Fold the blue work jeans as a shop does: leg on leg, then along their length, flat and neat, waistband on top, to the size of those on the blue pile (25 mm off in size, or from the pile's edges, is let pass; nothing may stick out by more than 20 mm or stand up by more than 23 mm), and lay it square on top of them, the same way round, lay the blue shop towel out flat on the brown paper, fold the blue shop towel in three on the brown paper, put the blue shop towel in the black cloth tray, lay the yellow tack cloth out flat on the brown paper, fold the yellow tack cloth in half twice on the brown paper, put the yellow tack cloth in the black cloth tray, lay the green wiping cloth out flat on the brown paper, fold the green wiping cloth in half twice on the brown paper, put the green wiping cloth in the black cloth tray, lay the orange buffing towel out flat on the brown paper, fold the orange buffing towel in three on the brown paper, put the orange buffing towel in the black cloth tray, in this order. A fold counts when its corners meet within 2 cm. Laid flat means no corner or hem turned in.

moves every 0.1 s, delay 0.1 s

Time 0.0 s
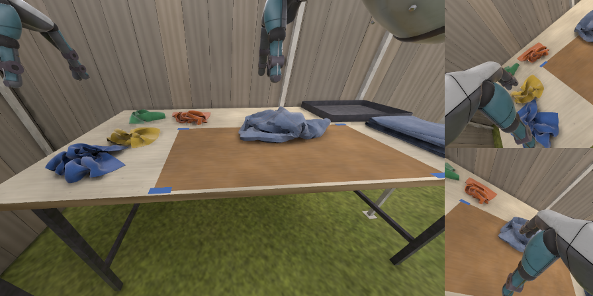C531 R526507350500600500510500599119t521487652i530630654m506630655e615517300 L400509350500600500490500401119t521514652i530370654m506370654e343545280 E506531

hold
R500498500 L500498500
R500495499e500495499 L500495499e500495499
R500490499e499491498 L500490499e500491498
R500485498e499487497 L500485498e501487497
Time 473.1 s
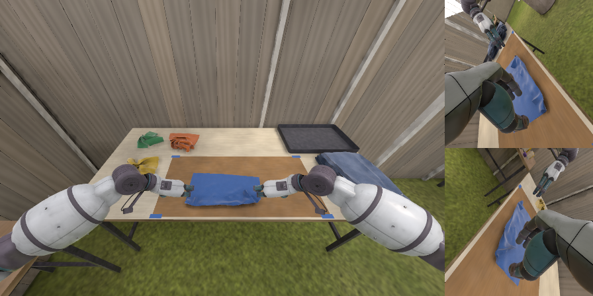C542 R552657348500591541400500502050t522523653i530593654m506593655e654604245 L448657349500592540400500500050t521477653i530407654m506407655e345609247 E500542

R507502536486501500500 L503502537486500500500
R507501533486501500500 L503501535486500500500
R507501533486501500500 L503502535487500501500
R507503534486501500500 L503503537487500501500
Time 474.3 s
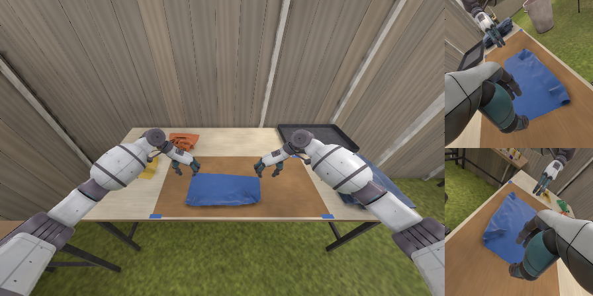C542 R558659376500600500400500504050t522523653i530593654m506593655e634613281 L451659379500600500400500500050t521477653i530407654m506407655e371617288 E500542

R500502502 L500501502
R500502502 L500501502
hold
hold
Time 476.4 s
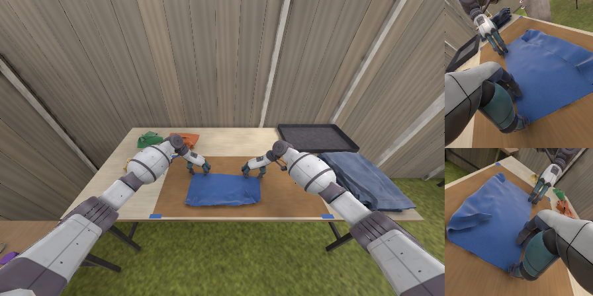C542 R545684391497600501401497513050t522523653i530593654m506593655e615624290 L462684399501600500400501506050t522478653i530407654m506407655e394623303 E500542

hold
Rt500504500i500497500m500496500 Lt500496500i500502500m500504500
Rt500505500i500496500m500495500 Lt500495500i500503500m500505500
Ri500496500m500495500 Lm500505500
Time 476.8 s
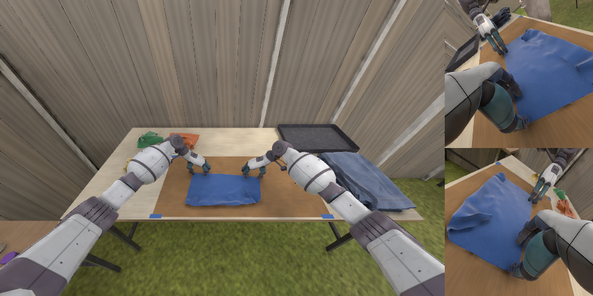C542 R545684391497600501401497513049t521523653i529592654m506592655e615624290 L462684399500600500400500506050t521478653i530408654m506408654e394623303 E500542

Rt500505500i500496500m500495500 Lt500495500i500503500m500505500
Ri500496500m500495500 Lt501495500i500503501m500505500
Rt500505500i500496500m500495500 Li500503501m500505500
Rt500506500i500496500m500495500 Lt501495500i500504500m500505500
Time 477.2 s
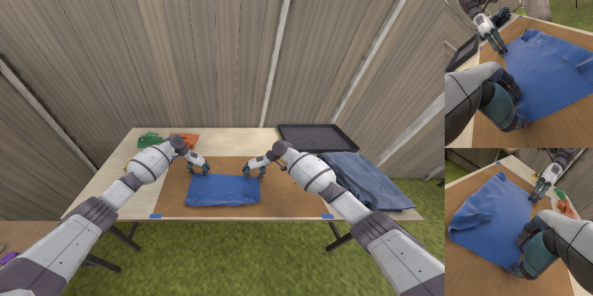C542 R545684391498600501401498513041t521525653i529587654m506585655e616624290 L462684398500600500400500506042t521475653i530412654m506413655e394623303 E500542

Ri500496500m500495500 Lt500495500i500506500m500505500
Rt500507500i500496500m500495500 Lt500495500i500506500m500505500
Rt500508500i500496500m500495500 Lt500494500i500505500m500505500
Ri500496500m500495500 Lt500494500i500506500m500506500
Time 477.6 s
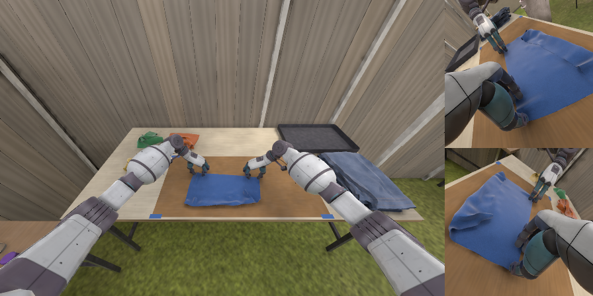C542 R545684391498600501401498513035t521526654i529582654m506579655e616624290 L462684398500600500400500506034t521472654i530418655m506418655e394623303 E500542

Rt500509499i500496500m500495500 Lt500493500i500506500m500506500
Rt500510499i500496500m500495500 Lt500493500i500506500m500506500
Ri500495500m500495500 Lt500492499i500506499m500506499
Rt500508499i500495500m500494500 Lt500492499i500506499m500506499
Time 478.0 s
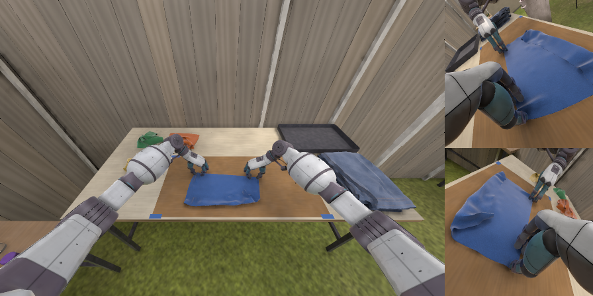C542 R545684391498600501401498513024t521531654i529577654m506573655e616624290 L462684398500600500400500506024t521468654i530424655m506424655e394623303 E500542

Rt500508499i500495500m500494499 Lt500492499i500505500m500506499
Ri500495500m500494500 Lt500493500m500506500
Rt500507500i500495500m500495500 Lt500493500i500504501m500505500
Rt500507500i500495500m500495500 Lt500494500i500505500m500505500
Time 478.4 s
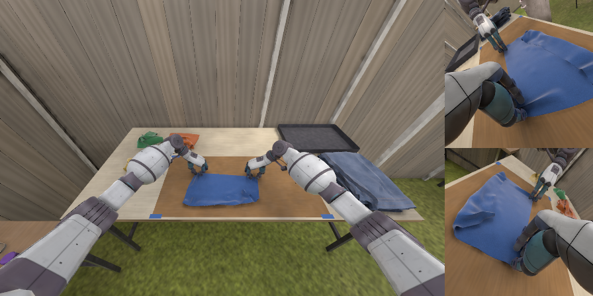C542 R545684391497600501401497513013t521536654i529571655m506566654e616624290 L462684398500600500400500506011t521462654i530430655m506431654e394623302 E500542

Rt500507500i500495500m500496500 Lt500492500i500506500m500505500
Rt500509499i500495500 Lt500493500i500507499m500505500
Rt500510499i500494500 Lt500493499i500506499m500505500
Rt500510499i501495499 Lt500493499
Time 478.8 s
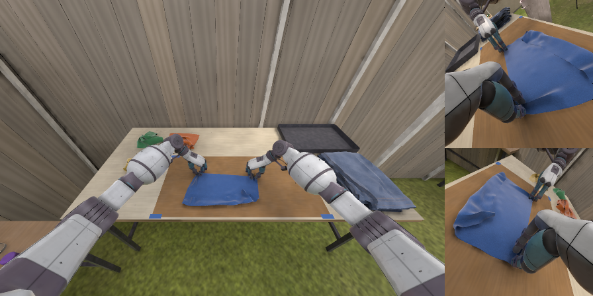C542 R545684391497600501401497513004t521539654i529566655m506561655e616624290 L462684398501600500400501506000t521456654i530435656m506436655e394623303 E500542

Rt501509499 Lt501486496i500510497m501505498
Rt501509499 Lt502475492i499516494m501508496
Rt501509499 Lt503468487i498521491m501511494
Rt500509499 Li498521491
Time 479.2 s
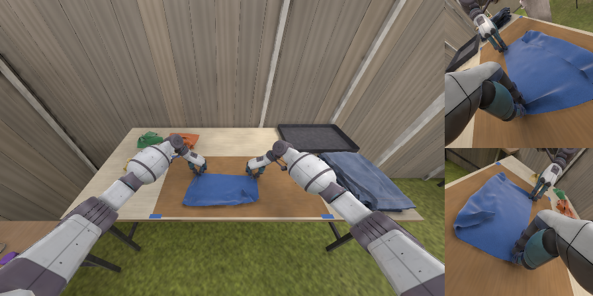C542 R545684391497600501401497513000t521546654i530562654m506561655e616624290 L462684399501600500400501506000t521455655i530436655m506437656e394623302 E500542

Rt500506499i499500500
Rt501515495i499493498m500496498 Li495519492
Rt503524491i499486495m501493497
Rt504530488i499481492m501491495
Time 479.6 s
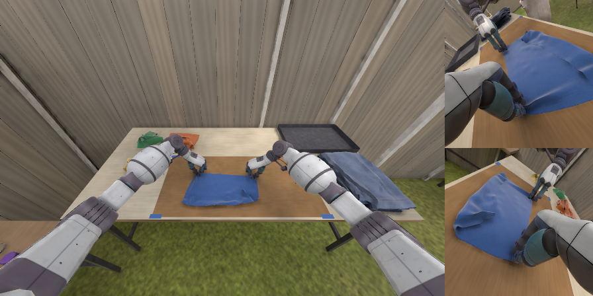C542 R545684391497600501401497513000t521549654i530563655m506560655e616624290 L462684398500600500400500506000t520454654i530437655m505438655e394623302 E500542

Rt504528488 Lt506469488
hold
hold
hold
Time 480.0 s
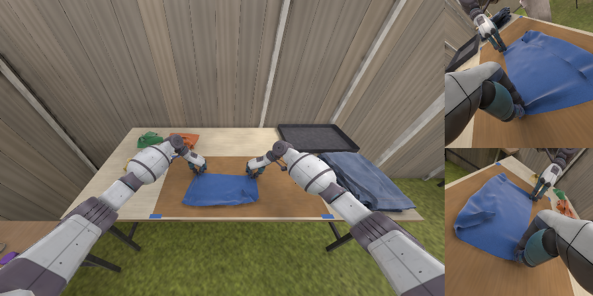C542 R545684391497600501401497513000t519550654i526563655m506558654e616624290 L462684398501600500400501506000t518455654i527437655m505438655e394623302 E500542

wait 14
L500503501
R500503501 L500502501
hold
R500501501 L500500501
R500498500 L500497500
R500493500 L500492500
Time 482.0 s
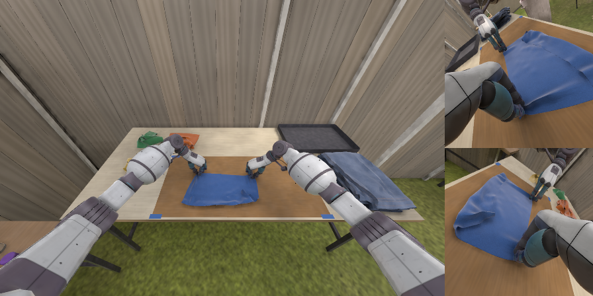C542 R545684391497600501401497513000t519550653i526562655m506558654e616624289 L462684398501600500400501506000t518455654i527437655m505438655e394623302 E500542

R500487498 L500487498
R500485496 L500485495
R500486494 L500486494
R500486494t503501500i504502500m500506501 L500486495
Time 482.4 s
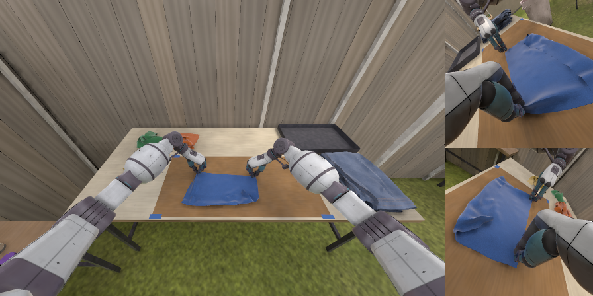C542 R545679390496600501401496513000t519550653i526562655m506558654e617623289 L462679397501600500400501506000t518455654i527437655m505438655e392622301 E500542

R501485495 L499485496
R500486496t502501500 L499486496
R500492497t502507497i501495498m500500499 L500492497
Rt502513496i500491497m500497498
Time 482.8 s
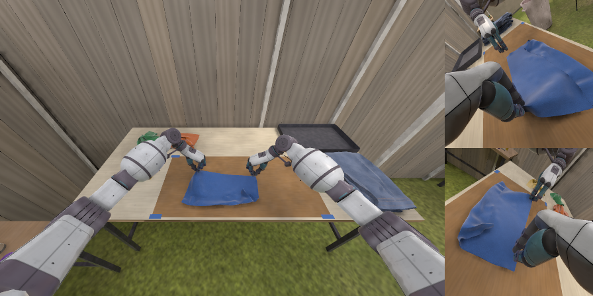C542 R545672388496600501401496513000t520550654i530565655m506564655e620621288 L462672395501600500400501505000t518455654i527437655m505438655e389621301 E500542

Rt502515495i499490496m500496498
R500501501t503520492i499486494m500494497
Rt503512496i499491497m500497499
Rt503512496
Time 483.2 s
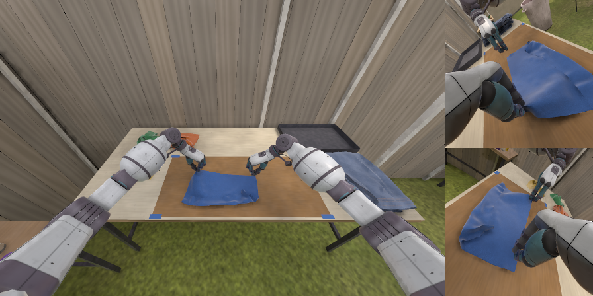C542 R545671388496600501401496513000t520553653i530564655m506563654e621621288 L462671395501600500400501506000t518455654i527437655m505438655e389621301 E500542

R500500498 L500500498
Rt502507497i500494497m501499499
Rt502506498i500495498
R500501499t503509497i500494497
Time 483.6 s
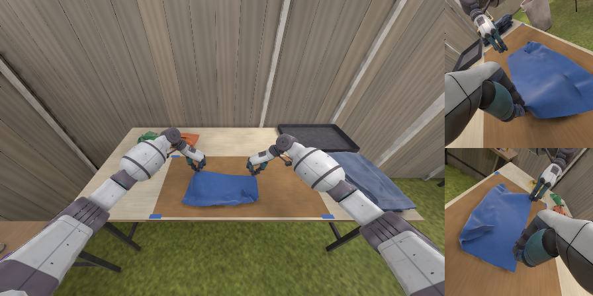C542 R545671388496600501401496513000t520553653i530564655m506563654e621621288 L462671395501600500400501506000t518455654i527437655m505438655e388621300 E500542

Rt504521492i499486494m500494497
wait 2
Rt503516494i498488495m501496498
Rt503515495i498489496
Rt503515494
Rt503515495
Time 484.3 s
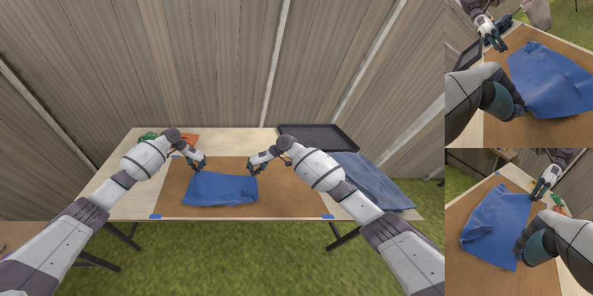C542 R545671387496600501401496513000t520554653i530565655m506562653e621621287 L462671395501600500400501506000t518455654i527437655m505438655e388621300 E500542

Rt503512496i500491496m500498499
Rt503511496
Rt503511496i500492497
Rt503514495i499490496m500496498
Rt503515494i499489495
Rt503513495i499490496
Rt503514495i499489496
Rt504517493i498487495m501495498
Rt503516494i498488495m501496498
Rt503514495i499489496
Rm500496498
hold
Rt503512496i499491496m500497499
Rt503511497
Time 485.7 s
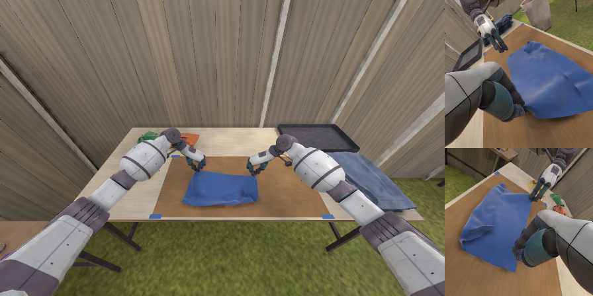C542 R545671387496600501401496513000t520553653i530564655m506563654e621621287 L462671395501600500400501506000t518455654i527437655m505438655e388621300 E500542

Ri499492497m500498499
Rt503510497i499492497
Rt502507498i499494498m500499499
Rt502505498i499495498
hold
Rt503507497i500493497
Rt503512496i499490497m500497499
Rt503515494i499489495m500496498
Rt503516494i499488495
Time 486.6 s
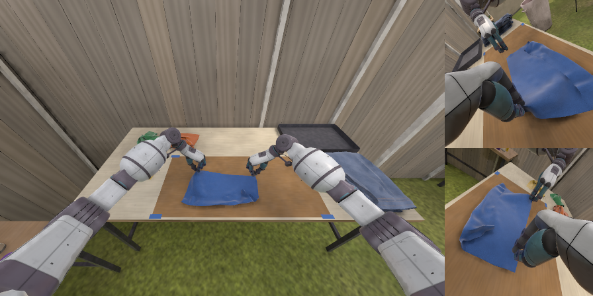C542 R545671387496600501401496513000t520553653i530565655m506563654e621621287 L462671395501600500400501506000t518455654i527437655m505438655e388621300 E500542

Rt503510497i500492497m501498499
Rt504515494i499489495m501496498
Rt504514495i499489496
Rt503514495i499490496m500497498
Rt504516494i499488495m500496498
Rt503514495i499489495
Rt504515494i499488495
Rt504516494
R499501501t504514495i500489496m501497499
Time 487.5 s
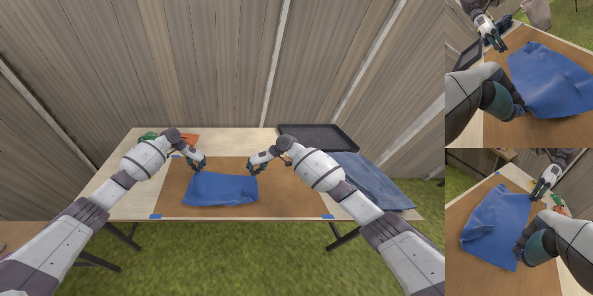C542 R545671387496600501401496513000t519554652i529565655m506563654e621621287 L462671395501600500400501506000t518455654i527437655m505438655e388621300 E500542

R497503502t503499499i500503500m500508501
R496504503500500499500t502481501i500521502m500518501
R496505504t503476501i501529501m500523501
R496505504500499499500t501471502i500521500m500516500
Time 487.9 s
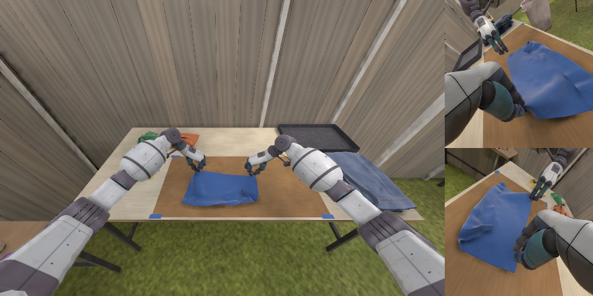C542 R544673388497600501401497513009t521546652i530575656m506574654e620621288 L462671395501600500400501506000t518455654i527437655m505438655e388621300 E500542

R496505503t500482500i500511498m500514500
R496505503t499491500
R496505503m500506500
R495505503i500501500
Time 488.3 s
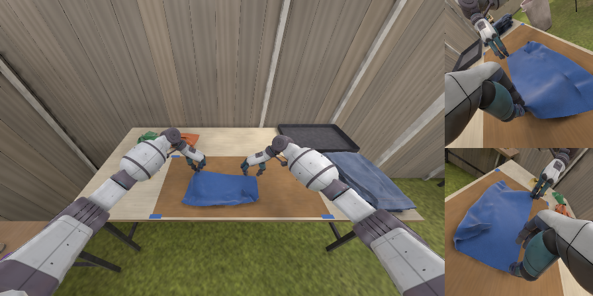C542 R542675390498600500401498512048t521524653i530592654m506591655e617622290 L462671395501600500400501506000t518455654i527437655m505438655e388621300 E500542

R495504504500499499500
R495505503
R496505503
R497506503
